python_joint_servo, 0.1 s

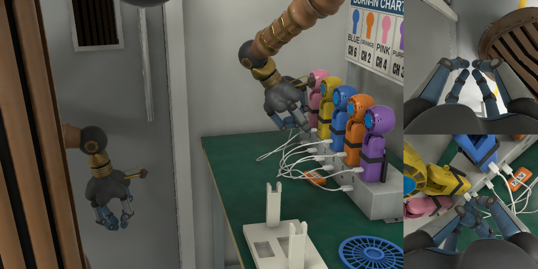R joints 3 91 -125 91 57 -75 -50, 732 35 915, 52 -27 -81, -72 38 -59, 0, tips 0 34 114, 9 1 176, -1 -8 139, -8 1 177. L joints -34 -54 11 127 5 -66 137, 205 281 670, 16 0 -99, 34 -94 6, 16, tips 0 18 179, 18 0 178, 0 -18 179, -17 0 178. Torso joints 420. Base. Camera -193 -755 1386, 52 76 -38, 81 -58 -4
right.servo_j([0.046, 1.584, -2.174, 1.583, 0.999, -1.315, -0.869])
right.gripper.move(0.000)
right.move_thumb(0.000, 0.034, 0.114)
right.move_index(0.009, 0.001, 0.176)
right.move_middle(-0.001, -0.008, 0.139)
right.move_ring(-0.008, 0.001, 0.177)
left.servo_j([-0.600, -0.942, 0.195, 2.225, 0.091, -1.151, 2.383])
left.gripper.move(0.016)
left.move_thumb(0.000, 0.018, 0.179)
left.move_index(0.018, 0.000, 0.178)
left.move_middle(0.000, -0.018, 0.179)
left.move_ring(-0.017, 0.000, 0.178)
torso.move(0.420)
base.move(0.000, 0.000, 0.000)

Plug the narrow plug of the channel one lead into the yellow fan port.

right.servo_j([0.048, 1.585, -2.173, 1.579, 1.000, -1.313, -0.875])
right.move_thumb(0.000, 0.034, 0.119)
right.move_index(-0.003, 0.001, 0.169)
right.move_middle(0.000, -0.013, 0.130)
right.move_ring(0.004, 0.001, 0.169)
left.move_thumb(0.000, 0.017, 0.178)
left.move_index(0.018, 0.000, 0.179)
left.move_ring(-0.018, 0.000, 0.178)
